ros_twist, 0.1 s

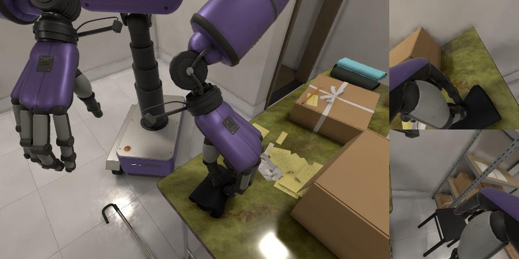R 750 37 914, 0 0 -100, 100 0 0, 168, tips 26 -18 216, 37 182 218, 7 183 219, -22 184 213, -49 181 180. L 799 444 807, -1 0 -100, -51 -86 1, 0, tips 36 -68 217, 38 -101 216, 10 -76 130, -17 -71 117, -37 -68 105. Camera 1140 380 1355, -71 -5 -71, -9 100 1

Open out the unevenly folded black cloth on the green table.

right_twist: {linear: {x: 0.000, y: 0.000, z: 0.000}, angular: {x: 0.00, y: 0.00, z: 0.00}}
right_gripper: {position: 0.168}
right_thumb: {thumb_x: 0.000, thumb_y: 0.000, thumb_z: 0.000}
right_index: {index_x: 0.000, index_y: 0.000, index_z: 0.000}
right_middle: {middle_x: 0.000, middle_y: 0.000, middle_z: 0.000}
right_ring: {ring_x: 0.000, ring_y: 0.000, ring_z: 0.000}
right_little: {little_x: 0.000, little_y: 0.000, little_z: 0.000}
left_twist: {linear: {x: 0.000, y: -0.004, z: -0.040}, angular: {x: 0.00, y: 0.00, z: 0.00}}
left_gripper: {position: 0.000}
left_thumb: {thumb_x: 0.000, thumb_y: 0.000, thumb_z: 0.000}
left_index: {index_x: 0.000, index_y: 0.000, index_z: 0.000}
left_middle: {middle_x: 0.000, middle_y: 0.000, middle_z: 0.000}
left_ring: {ring_x: 0.000, ring_y: 0.000, ring_z: 0.000}
left_little: {little_x: 0.000, little_y: 0.000, little_z: 0.000}
